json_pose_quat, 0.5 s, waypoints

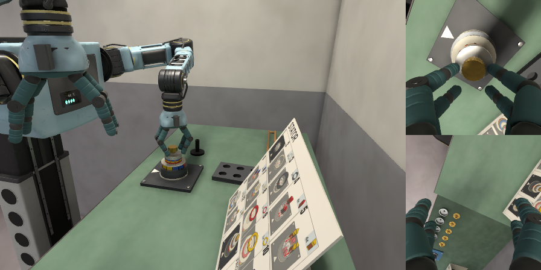R 341 -305 321, 0 0 -100, 88 47 0, 112, tips 19 -66 131, 19 66 131, -19 66 131, -19 -66 131. L 357 106 111, 0 0 -100, 82 57 0, 37, tips 19 26 131, 19 -26 131, -19 -26 131, -19 26 131. Base. Camera 640 -625 451, -23 91 -35, 97 25 0
{"right": {"position": [0.341, -0.305, 0.321], "rotation": [0.000, 0.515, 0.857, 0.000], "gripper": 0.112, "thumb": [0.019, -0.066, 0.131], "index": [0.019, 0.066, 0.131], "middle": [-0.019, 0.066, 0.131], "ring": [-0.019, -0.066, 0.131]}, "left": {"position": [0.357, 0.106, 0.111], "rotation": [0.001, -0.464, -0.886, 0.002], "gripper": 0.037, "thumb": [0.019, 0.026, 0.131], "index": [0.019, -0.026, 0.131], "middle": [-0.019, -0.026, 0.131], "ring": [-0.019, 0.026, 0.131]}, "base": [0.000, 0.000, 0.000]}

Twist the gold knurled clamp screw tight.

{"right": {"position": [0.341, -0.304, 0.321]}, "left": {"position": [0.365, 0.128, 0.111], "rotation": [0.001, 0.190, -0.982, 0.002], "thumb": [0.019, 0.027, 0.131], "index": [0.019, -0.027, 0.131]}}
